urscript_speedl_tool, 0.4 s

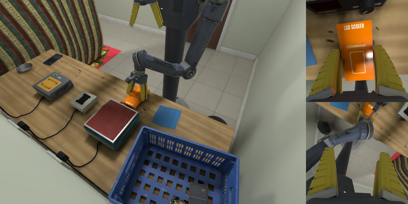R -36 332 763, 0 100 0, -99 0 16, 110. L -113 718 650, -18 94 -30, -86 0 51, 87. Camera 750, -1 77 64, 100 1 0

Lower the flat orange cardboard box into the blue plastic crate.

speedl(in_tool([0.000, 0.000, 0.000, 0.00, 0.00, 0.00]), a=5) # right
rq_move(0) # right
speedl(in_tool([0.042, 0.000, -0.120, 0.00, 0.00, 0.00]), a=5) # left
rq_move(72) # left
